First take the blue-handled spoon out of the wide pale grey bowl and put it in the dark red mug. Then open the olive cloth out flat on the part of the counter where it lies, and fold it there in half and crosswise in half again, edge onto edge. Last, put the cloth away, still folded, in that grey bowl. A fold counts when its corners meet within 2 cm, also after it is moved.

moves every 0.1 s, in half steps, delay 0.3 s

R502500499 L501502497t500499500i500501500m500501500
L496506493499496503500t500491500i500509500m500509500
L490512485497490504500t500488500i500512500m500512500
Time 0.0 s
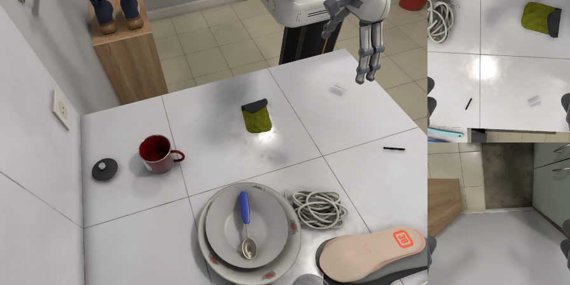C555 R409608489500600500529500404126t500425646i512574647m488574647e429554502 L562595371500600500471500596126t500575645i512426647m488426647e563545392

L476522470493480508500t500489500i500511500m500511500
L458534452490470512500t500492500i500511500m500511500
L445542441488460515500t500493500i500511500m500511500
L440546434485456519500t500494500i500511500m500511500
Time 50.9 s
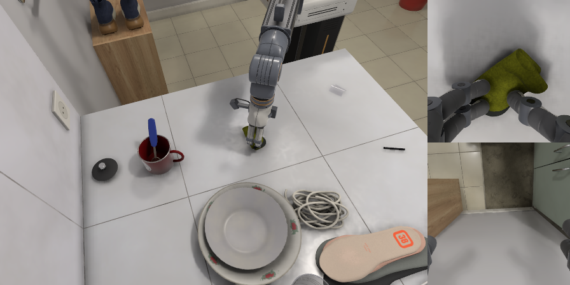C555 R409608490500600500529500404126t500425646i512574647m488574647e429554502 L521668371500600500536500593018t500518645i512483646m488483645e530605393

Li500498502m500498502
hold
Lm500498502
Lt500502500i500495502m500496502
L504512503t500503500i500495503m500495503
L504502503i500494503m500494503
L503488501502498499500t500500499
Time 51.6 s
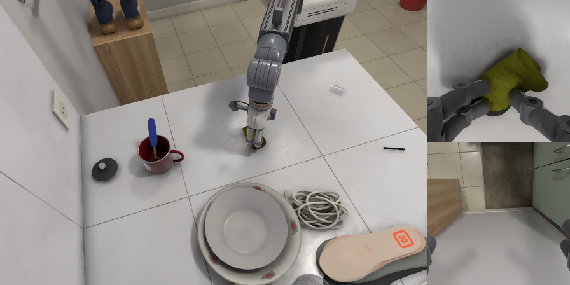C555 R409608490500600500529500404126t500425646i512574647m488574647e429554502 L521668371501600502537497593020t500520646i512483646m488483646e529605391

L503472501502496499500t500499500i500495502
L508452507500480500500i500498500
L514436515498462501500t500499500i500502499m500501499
L518438518496454502500i500503498m500502498
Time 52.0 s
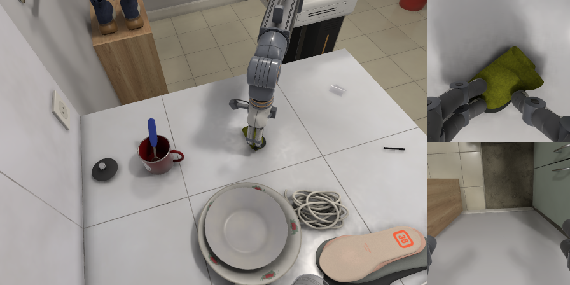C555 R409608489500600500529500404126t500425646i512574647m488574647e429554502 L522665372502600503535496593026t500521645i512478648m488478648e529602392

L516448514496456502500
L512470510498472501500m500501499
L505490502500488500500
L502500499
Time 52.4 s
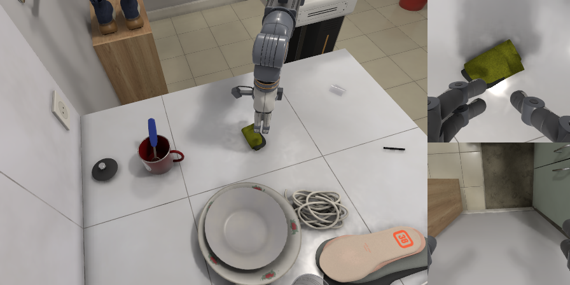C555 R409608489500600500529500404126t500425646i512574647m488574647e429554502 L524652375500600501507499600024t500521645i512480647m488480647e532592396

hold
hold
hold
L491516496500486500500t500502500i500497500m500498500
L479530490498472501500
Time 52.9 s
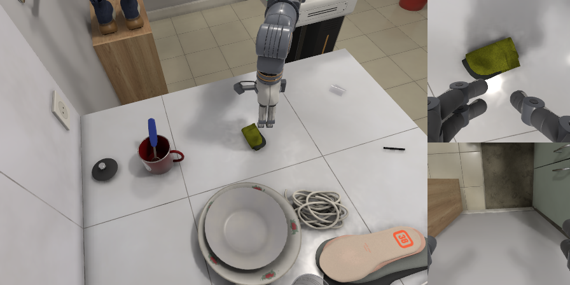C555 R409608489500600500529500404126t500425646i512574647m488574647e429554502 L525650375500600501502499600023t500521645i512481647m488480647e533590397

L469544487498460501500t500502500i500498500
L469548487498456501500
L477552489498466501500
L488550495498480501500
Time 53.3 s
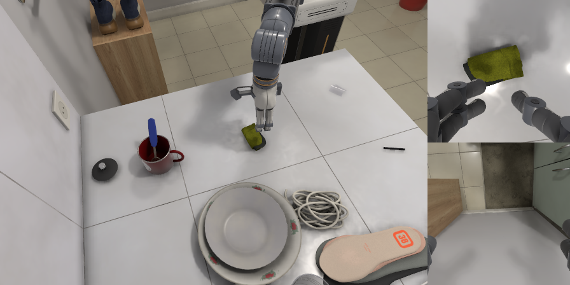C555 R409608489500600500529500404126t500425646i512574647m488574647e429554502 L521655374500600501485499599027t500522645i512478647m488479647e530595396

L496542497
L500532500500498500500
L502522499
L502514499
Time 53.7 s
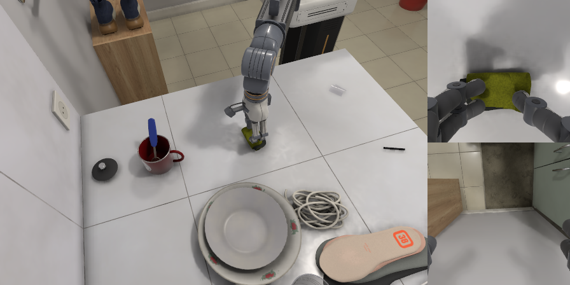C555 R409608489500600500529500404126t500425646i512574647m488574647e429554502 L518665373500600500468500595028t500523646i512478647m488478647e527603395

hold
L502508499
hold
Lm500499500
Lt500496500i500504500m500504500
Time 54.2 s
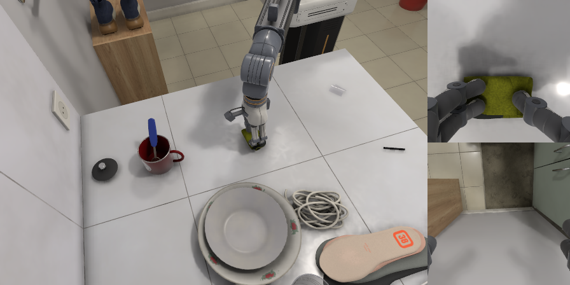C555 R409608489500600500529500404126t500425646i512574647m488574647e429554502 L517667373500600500468500595028t500523645i512478646m488478646e526605395

hold
Lt500496500i500505500
Lt500496500i500505500m500504500
Lt500496500i500505500m500504500
Lt500496500i500505500m500504500
Lt500496500i500505500m500504500
Lt500496500i500505500m500504500
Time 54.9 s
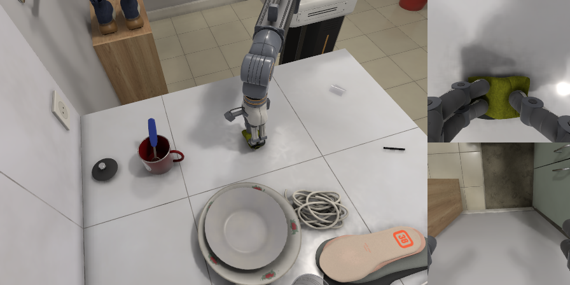C555 R409608489500600500529500404126t500425646i512574647m488574647e429554502 L517667373500600500468500595018t500518645i512484646m488483646e526605395

L501506497t500496500i500505500
Lt500496500i500505500m500504500
Lt500495500i500506499
Lt500499500i500506499m500504500
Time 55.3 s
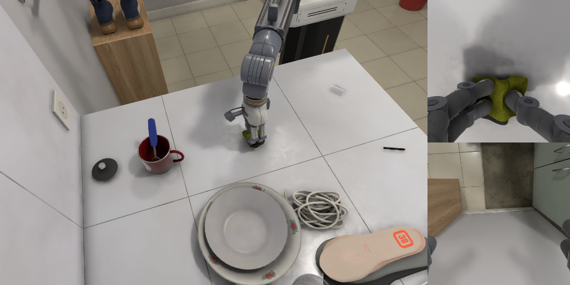C555 R409608489500600500529500404126t500425646i512574647m488574647e429554502 L517667373500600500468500595010t500515645i512488647m488487646e526605395

Li500507499m500504500
Lt500500499m500505500
Li500502499m500505500
Lm500506500
L503506501t500499500m500506500
Lm500504499
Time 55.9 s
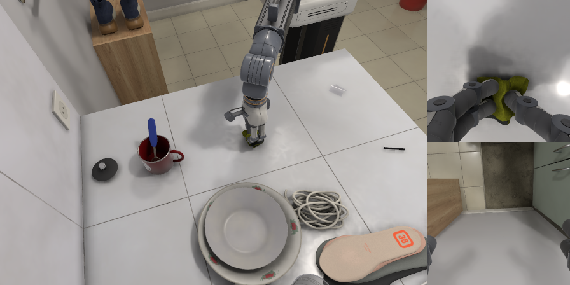C555 R409608489500600500529500404126t500425646i512574647m488574647e429554502 L517667373500600500468500595007t500515646i512492648m488491647e526604395

Lt500494498i500506498m500505498
L502508499t500489496i500510497m500508496
Lt500485494i500512495m500511495
hold
hold
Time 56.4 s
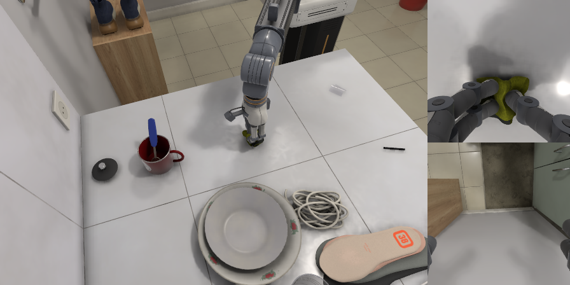C555 R409608489500600500529500404126t500425646i512574647m488574647e429554502 L518667373500600500468500595005t500515646i512493647m488493647e526604395

L502498499
L502490499
L502474495499498503500
L501458488497494504500
L498446470494486505500
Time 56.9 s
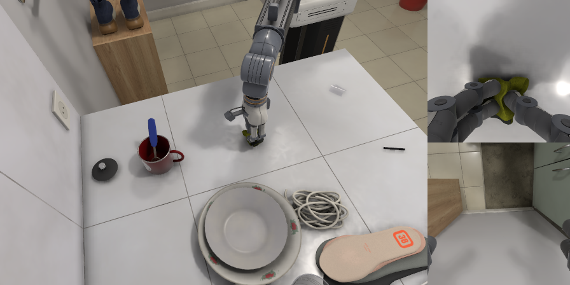C555 R409608489500600500529500404126t500425646i512574647m488574647e429554502 L518666373500600500468500595003t500514646i512494647m488494647e527604395

L497446450489476510500
L495446428485466514500
L493448416480460519500
L492458410479458520500
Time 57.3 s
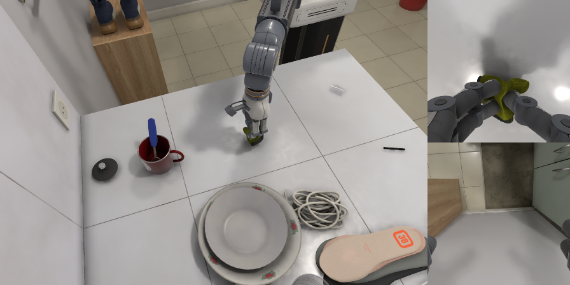C555 R409608489500600500529500404126t500425646i512574647m488574647e429554502 L517656367496600495459503591003t500514646i512494647m488494647e528595392

L492470410479456520500
L491484408479456520500
L493492407478456523500
L495498406478456523500i500510495
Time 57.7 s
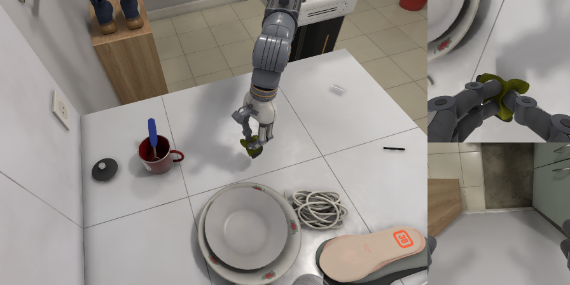C555 R409608489500600500529500404126t500425646i512574647m488574647e429554503 L515647349487597479433507574002t500513645i512494647m488494647e530589384

L494498409477456521500m500511495
L493498412478458518500
L493498420480462517500
L495498442485472514500
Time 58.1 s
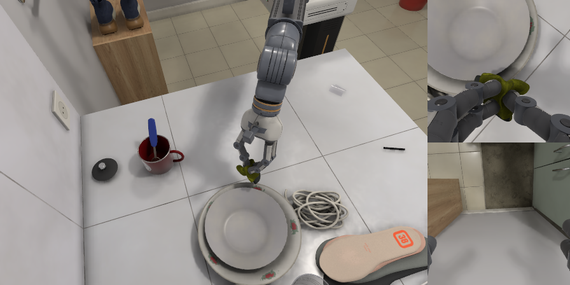C555 R409608489500600500529500404126t500425646i512574647m488574647e429554503 L513645329483590460413505549002t500513645i512494646m488494647e531591376

L497500463491482509500
hold
L501502493498496501500
L502502499
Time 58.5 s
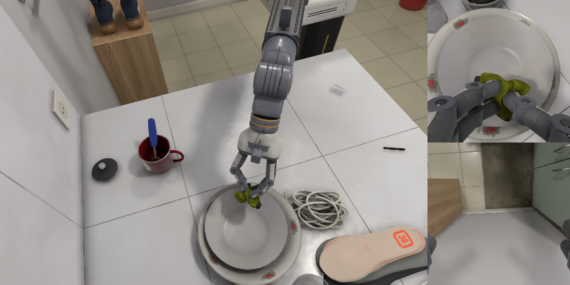C555 R409608489500600500529500404126t500425646i512574647m488574647e429554503 L511644316484583447404500529001t500513645i512495646m488494647e529594371

hold
L502506499
L499518494
L499532489
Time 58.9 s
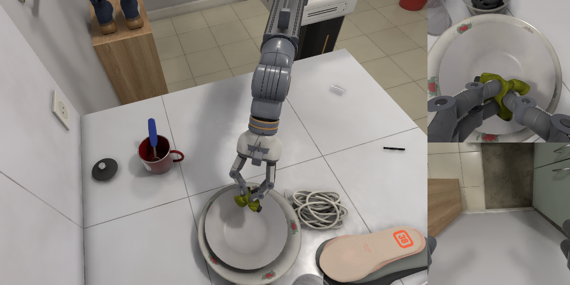C555 R409608489500600500529500404126t500425646i512574647m488574647e429554503 L511644316485583446404500527001t500513645i512495646m488494647e528594371

L497546486
L498556483
L495554482
L496546484500502500500
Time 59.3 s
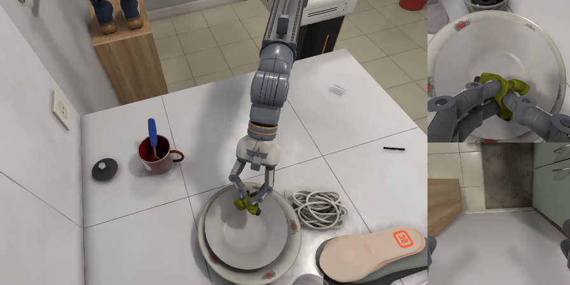C555 R409608489500600500529500404126t500425646i512574647m488574647e429554503 L511650314485583446404500527001t500513645i512495646m488494647e528599369

L496536484
L498528483500500500500
L498526483
L499526485
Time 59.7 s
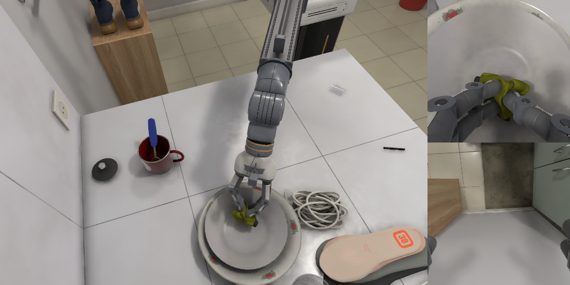C555 R409608489500600500529500404126t500425646i512574647m488574647e429554503 L510659311484583447404500528001t500513645i512495646m488494647e527607366

L498522487
L499516489
L499510494
hold
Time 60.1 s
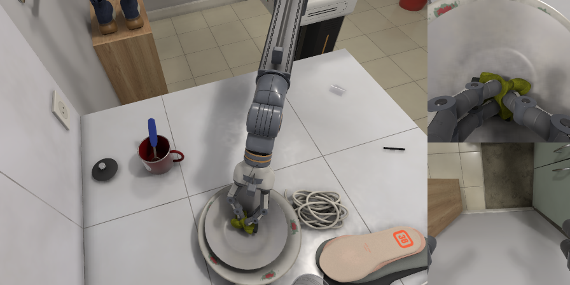C555 R409608489500600500529500404126t500425646i512574647m488574647e429554503 L509664308484583446404500528001t500513645i512495646m488494647e526611363

hold
Lt500490495i500507496m500508496
Lt500499498i500496499m500496499
Lt500510500i500484500m500484500
Lt500514501i500480501m500481501
Lt500514501i500483501m500480501
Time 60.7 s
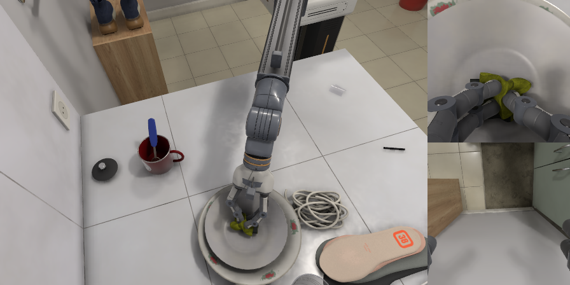C555 R409608489500600500529500404126t500425646i512574647m488574647e429554503 L509665308484583446404500528002t500513645i512494646m488494647e526612362

Lt500507500i500491500m500485500
Li500497500m500488500
hold
hold
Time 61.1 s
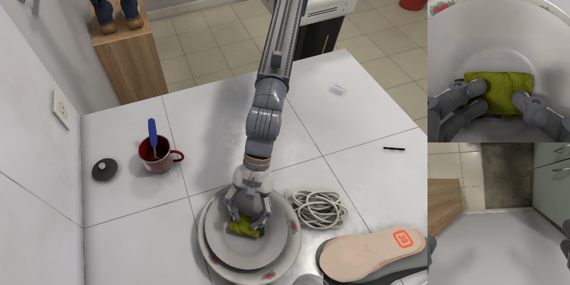C555 R409608489500600500529500404126t500425646i512574647m488574647e429554503 L509665308484583446404500528034t500526646i512476647m488476647e526612363

Lt500498500i500502500m500501500
Lt500494499i500505499m500506500
Lt500490498i500508498m500510499
Lt500491497i500507498m500510498
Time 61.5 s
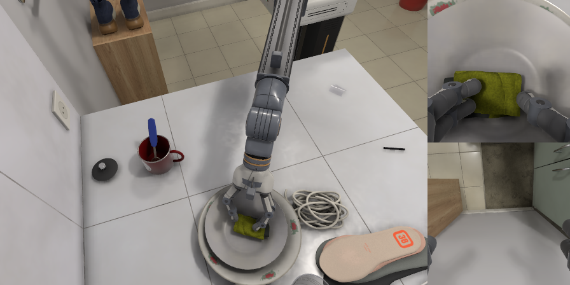C555 R409608489500600500529500404126t500425646i512574647m488574647e429554503 L509665308485583446404500528039t500527645i512474647m488468646e526612363

Lt500495499m500506499
Lt500499500i500502500
Lt500502501i500500501m500500501
L502498499t500502501m500499501
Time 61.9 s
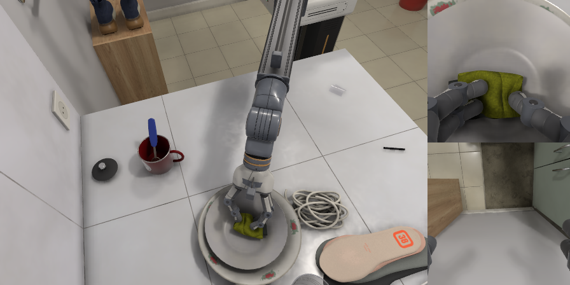C555 R409608489500600500529500404126t500425646i512574647m488574647e429554503 L509665308485583446404500528020t500517643i512482645m488478645e526612362

L504488503t500502501i500499501
L504476507
L505464511t500502501
L507454519
L512444532t500507501i500493501m500497501
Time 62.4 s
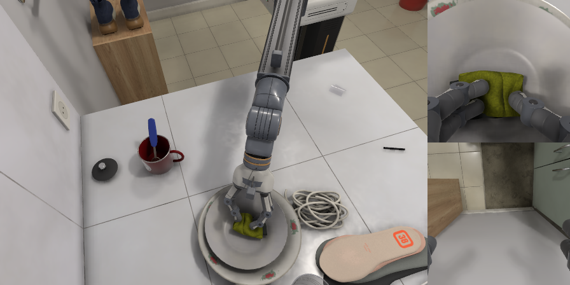C555 R409608489500600500529500404126t500425646i512574647m488574647e429554503 L509663308484583446404500528023t500519644i512481646m488477646e526610363

L513436543
L516432548
L516432548i500497500
L516434548m500499500
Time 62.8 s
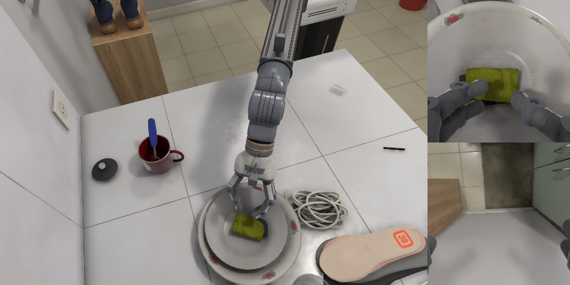C555 R409608489500600500529500404126t500425646i512574647m488574647e429554502 L511653313484583446404500528029t500523645i512478646m488476646e528600370

L515440542t500501500
L512452537
L509470522
L505486509
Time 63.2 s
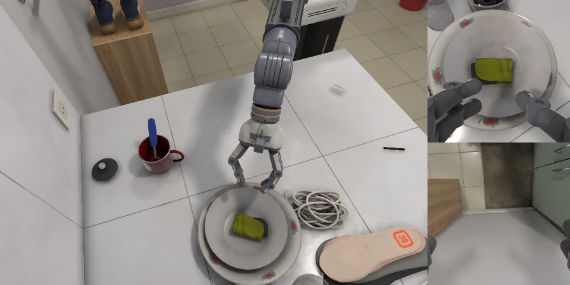C555 R409608489500600500529500404126t500425646i512574647m488574647e429554502 L513638324484583446404500528035t500526645i512474647m488475647e531588380

hold
hold
hold
L499508494499502498500t500495500i500505500m500506500
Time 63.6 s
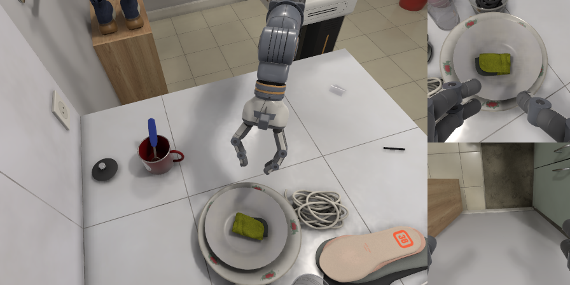C555 R409608489500600500529500404126t500425646i512574647m488574647e429554502 L515632328484583446404500528036t500527645i512474647m488474647e532584383

L497514490
L493524481499506494500t500495500i500505500
L491534473498510492500t500499500i500501500
L486548464499512489500t500495499i500505499m500505499
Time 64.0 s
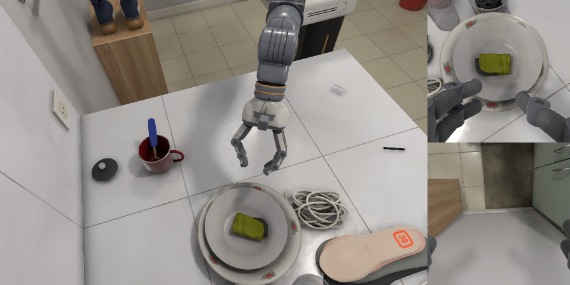C555 R409608489500600500529500404126t500425646i512574647m488574647e429554503 L514634327485583446404501529030t500524645i512477647m488478647e531585382

L484556459498514487500t500498499i500502499m500502499
L480560456497516486500t500494498i500505498m500505498
L480556456495516487500t500500501i500500501m500499501
L484550461496514488500t500501501i500499501m500498501
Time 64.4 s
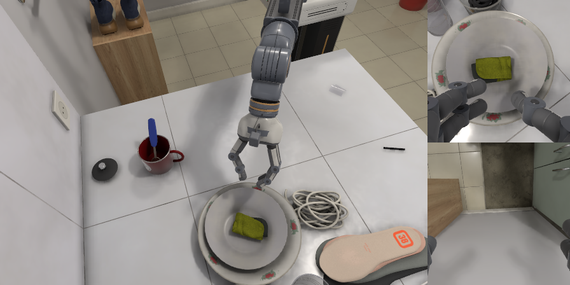C555 R409608489500600500529500404126t500425646i512574647m488574647e429554503 L511642321487583447407508536021t500520645i512481646m488482646e527592376

L488542468497510490500
L492530479499506494500
L495518487500504496500
hold
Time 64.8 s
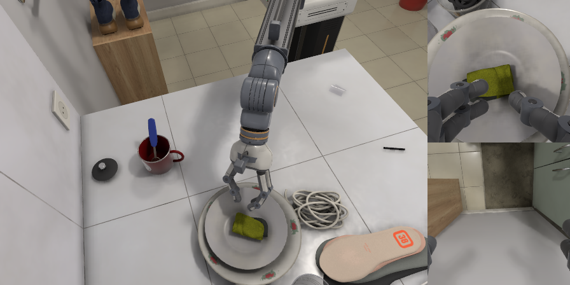C555 R409608489500600500529500404126t500425646i512574647m488574647e429554503 L508653313489583446412517545021t500519645i512481647m488482647e523601368

L501504497
L502502499
hold
L504504498
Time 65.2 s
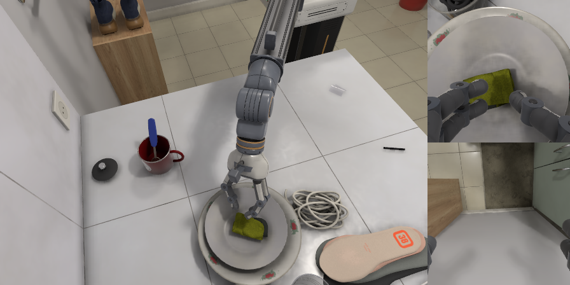C555 R409608489500600500529500404126t500425646i512574647m488574647e429554503 L507655311489583446414519547022t500520645i512481647m488481647e522603366

L502520495
L500534491
L500540491501502502500
L501536493
L502532495
L499526498
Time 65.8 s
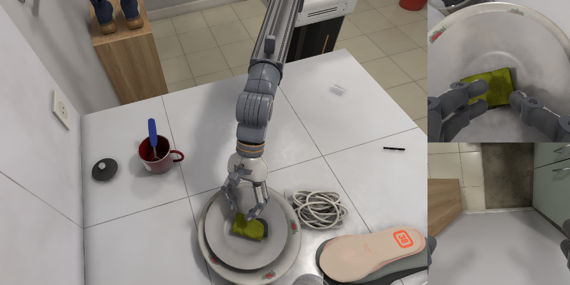C555 R409608489500600500529500404126t500425646i512574647m488574647e429554503 L507659310489584446414519547022t500520645i512481647m488481647e522607365

hold
hold
L502502499
hold
